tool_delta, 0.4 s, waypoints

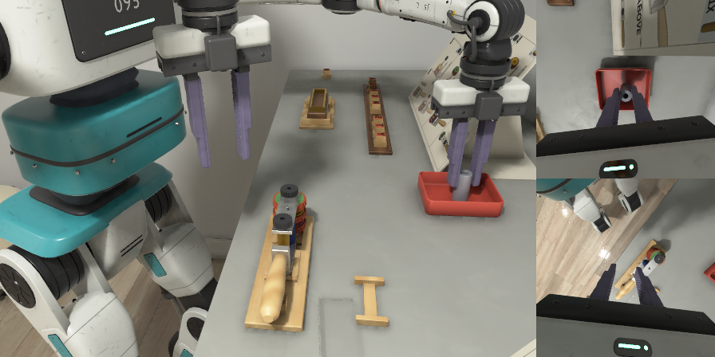R -70 276 552, 0 100 0, 94 0 35, 42. L 313 405 682, 0 100 0, 100 0 1, 25. Base. Camera 1272, -2 50 87, 100 4 0

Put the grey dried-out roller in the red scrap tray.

R500500500 L500500500500500500524 B500500500
